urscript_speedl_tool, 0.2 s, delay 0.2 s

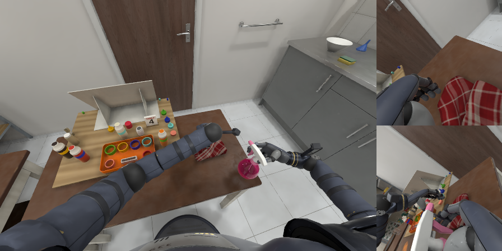R 290 540 277, -94 3 -33, -33 13 94, 47, tips 16 17 125, 24 77 125, 6 80 125, -10 43 56, -22 42 51. L 95 596 401, -1 100 -1, 4 -1 -100, 75, tips 15 -2 125, 21 -92 126, 4 -92 125, -13 -93 121, -27 -94 108. Base. Camera 701, 0 77 64, 100 0 0

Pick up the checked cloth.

speedl(in_tool([0.000, 0.000, 0.000, 0.00, 0.00, 0.00]), a=5) # right
rq_move(170) # right
set_thumb([0.000, 0.000, 0.000]) # right
set_index([0.000, 0.000, 0.000]) # right
set_middle([0.000, 0.000, 0.000]) # right
set_ring([0.000, 0.000, 0.000]) # right
set_little([0.000, 0.000, 0.000]) # right
speedl(in_tool([0.003, -0.002, 0.007, 0.00, 0.00, 0.00]), a=5) # left
rq_move(54) # left
set_thumb([0.000, 0.000, 0.000]) # left
set_index([0.000, 0.000, 0.000]) # left
set_middle([0.000, 0.000, 0.000]) # left
set_ring([0.000, 0.000, 0.000]) # left
set_little([0.000, 0.000, 0.000]) # left
set_base([0.000, 0.000, 0.00])
